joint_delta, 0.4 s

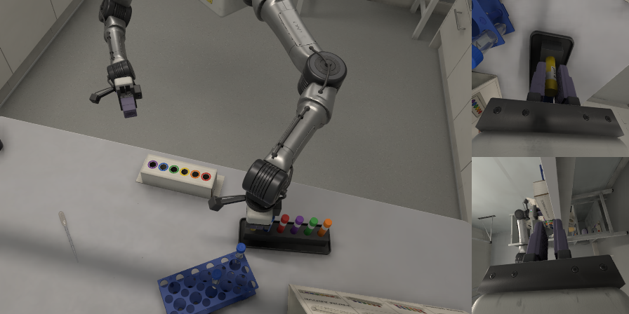R joints 31 11 -66 91 48 -5 75, 464 172 -2, 40 92 -1, 0 -1 -100, 13. L joints 65 77 -66 62 85 -87 -61, 449 715 84, 0 0 -100, -71 -71 0, 17. Torso joints 206. Base. Camera 818 959 937, -43 -39 -81, -75 66 8

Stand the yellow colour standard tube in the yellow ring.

L524505513508489465503497
